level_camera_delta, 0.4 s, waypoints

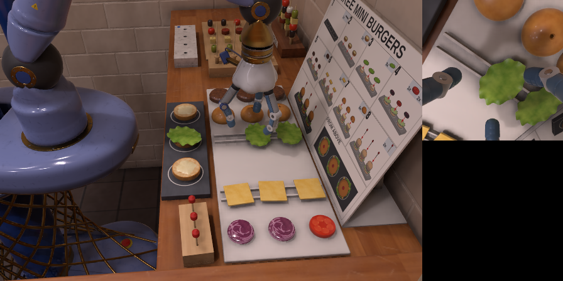R 82 471 625, 0 100 0, 98 0 18, 74, tips 0 -45 147, 39 23 146, -39 22 147. Base. Camera 1435, -1 65 76, 100 2 0

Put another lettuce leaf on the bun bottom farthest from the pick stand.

R521501502500514499501t500501500i500500500m500500500 B500500500
